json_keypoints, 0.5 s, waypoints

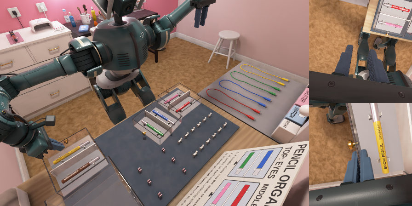R 302 -472 98, -8 34 -94, 100 1 -8, 3. L 323 235 355, 0 0 -100, 0 -100 0, 28. Base. Camera 761 -393 599, -56 45 -70, 65 76 -3
{"right": {"points": [312.2, -512.9, 210.7, 291.1, -471.9, 99.3, 313.8, -471.7, 97.4]}, "left": {"points": [323.0, 235.4, 474.7, 322.9, 210.8, 354.8, 322.9, 259.2, 354.6]}, "base": [0.0, 0.0, 0.000]}

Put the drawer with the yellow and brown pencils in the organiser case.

{"right": {"points": [354.0, -517.6, 179.5, 328.4, -477.7, 68.8, 348.3, -477.0, 66.3]}, "left": {"points": [323.1, 235.5, 474.6, 323.0, 210.8, 354.7, 323.0, 259.3, 354.6]}, "base": [-0.2, 0.0, 0.000]}
